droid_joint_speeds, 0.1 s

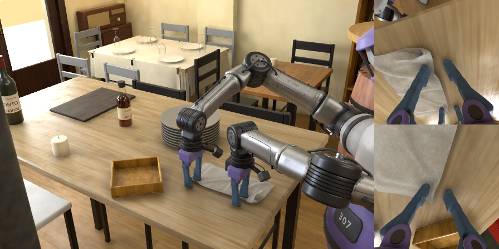R joints -58 145 51 86 118 -74 83, 550 -257 17, 0 0 -100, 71 71 0, 32. L joints 110 -12 -104 71 -66 80 -146, 431 -137 17, 0 -1 -100, 71 71 0, 32. Torso joints 282. Camera 738 739 711, -16 -88 -44, -98 19 -3

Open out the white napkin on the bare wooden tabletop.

[0.08, 0.09, 0.03, 0.05, -0.14, 0.22, 0.18, 0.68, 0.03, 0.17, 0.02, 0.04, 0.00, 0.06, -0.12, 0.68, 0.001]
